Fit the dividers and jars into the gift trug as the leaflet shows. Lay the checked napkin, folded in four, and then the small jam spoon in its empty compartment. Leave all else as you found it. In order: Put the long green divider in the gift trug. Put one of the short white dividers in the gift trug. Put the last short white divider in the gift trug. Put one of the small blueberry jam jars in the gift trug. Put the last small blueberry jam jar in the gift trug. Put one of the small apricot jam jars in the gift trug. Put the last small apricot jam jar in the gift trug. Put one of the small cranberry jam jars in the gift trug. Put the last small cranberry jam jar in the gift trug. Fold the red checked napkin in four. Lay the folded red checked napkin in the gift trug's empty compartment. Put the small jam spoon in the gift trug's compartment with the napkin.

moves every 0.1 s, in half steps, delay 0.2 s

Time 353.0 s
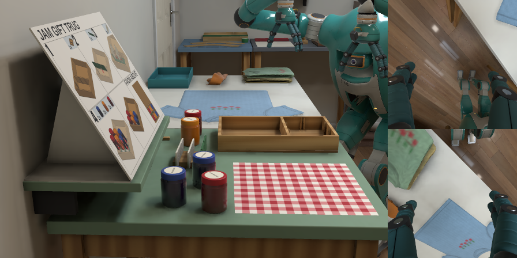C517 R589563731500600500564500423126t500425646i512574647m488574647e556539788 L634571632500600500435500576126t500575645i512426647m488426647e701545626

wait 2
B501502499
B502503498
B503505498
B503507497
B504508496
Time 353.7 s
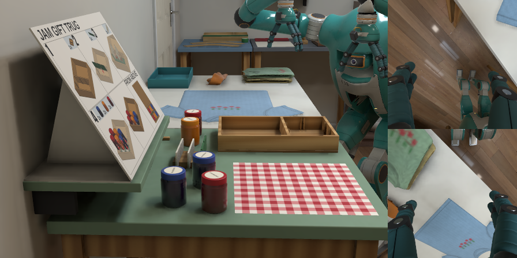C517 R589563730500600500564500423126t500425646i512574647m488574647e556539787 L634571631500600500435500576126t500575645i512426647m488426647e701545625

B505510495
B507511495
B507513494
B508514493
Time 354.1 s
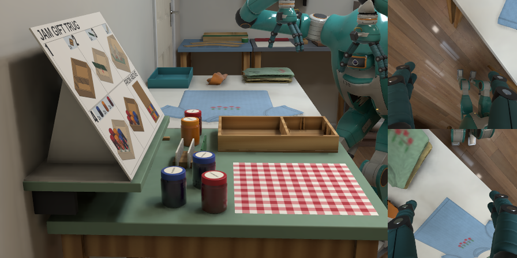C517 R589563728500600500563500422126t500425646i512574647m488574647e557539785 L633571628500600500436500577126t500575645i512426647m488426647e700545621

B509516492
B510517491
B510519491
B511520490
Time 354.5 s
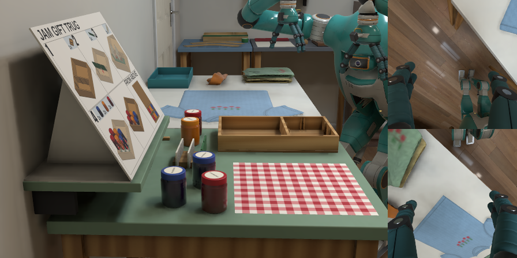C517 R590563723500600500561500421126t500425646i512574647m488574647e559539781 L631571622500600500438500578126t500575645i512426647m488426647e699545614

B512522489
B513523489
B514525488
B514526488
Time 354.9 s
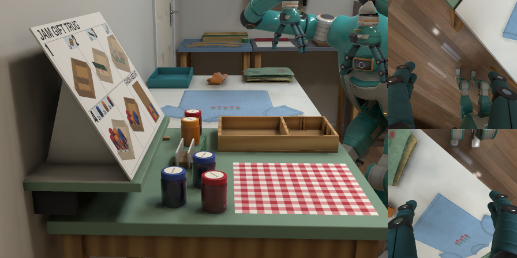C517 R591563716500600500559500419126t500425646i512574647m488574647e561539775 L629571613500600500440500580126t500575645i512426647m488426647e696545604

B515527487
B516528486
B516529485
B517530485
